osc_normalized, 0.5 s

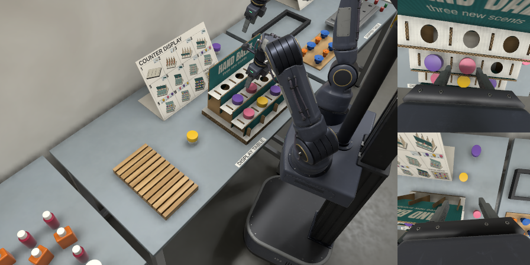R 521 -320 294, 21 -1 -98, -8 -100 -1, 72. L 399 -94 187, 21 -6 -98, -25 -97 0, 61. Base. Camera 97 983 1183, 29 -56 -78, -89 -46 0

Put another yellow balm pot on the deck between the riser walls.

[0.373, 0.006, -0.622, 0.060, 0.008, 0.348, -0.31, 0.056, 0.689, 0.259, 0.011, 0.003, 0.162, -0.10, 0.000, 0.000, 0.000]
